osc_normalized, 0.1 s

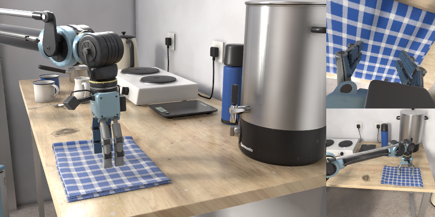R 1103 -198 920, 2 0 -100, 70 -72 1, 89. Camera 1556 -955 1273, -36 89 -26, 93 38 0

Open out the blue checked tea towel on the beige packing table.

[0.088, -0.082, 0.043, -0.003, -0.038, -0.001, -0.06]
